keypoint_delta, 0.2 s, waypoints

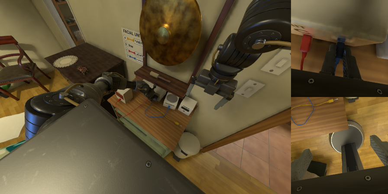R 242 331 252, 0 100 0, 79 0 -61, 110. L 92 751 578, 30 87 39, 79 0 -61, 14. Base. Camera 798, 0 78 62, 100 0 0

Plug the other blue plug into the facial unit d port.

R501501502500499499500499499 L504501506491498509513499492 B500500500
